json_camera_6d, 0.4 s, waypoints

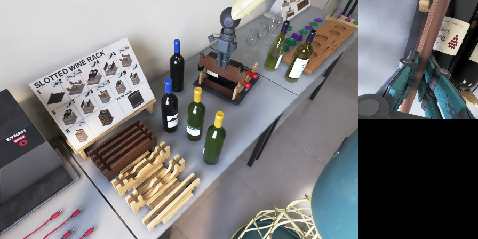R 214 -275 1154, 0 64 77, 59 -62 51, 12. Base. Camera 1708, 0 -63 -77
{"arm": {"position": [0.214, -0.275, 1.154], "rotation": [-0.808, -0.451, 0.378, 0.589, -0.624, 0.514], "gripper": 0.012}, "base": [0.000, 0.000, 0.000]}

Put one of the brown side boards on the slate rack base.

{"arm": {"position": [0.214, -0.269, 1.159], "rotation": [-0.809, -0.452, 0.374, 0.587, -0.626, 0.513], "gripper": 0.000}, "base": [0.000, 0.000, 0.000]}
